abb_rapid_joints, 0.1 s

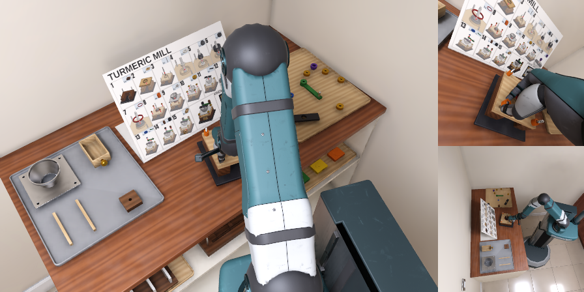R joints 97 44 123 -24 1, 17 -494 102, 1 -1 -100, -13 -99 1, 3, tips 15 35 124, 16 60 125, 7 45 62. Torso joints 861. Base. Camera 205 178 1029, -16 -60 -78, -96 28 -1
MoveAbsJ [96.7,43.5,122.9,-24.0,0.8], vmax, fine, tool0;
g_MoveTo 2.7;
Set_thumb [15.3,34.5,124.3];
Set_index [15.6,59.5,125.4];
Set_middle [7.0,44.9,62.3];
Set_torso [861.2];
Set_base [0.0,0.0,0.0];

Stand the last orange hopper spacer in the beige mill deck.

MoveAbsJ [96.7,44.6,122.6,-24.7,0.9], vmax, fine, tool0;
g_MoveTo 0.3;
Set_thumb [16.1,42.2,122.0];
Set_index [16.7,51.7,123.0];
Set_middle [6.9,44.9,62.2];
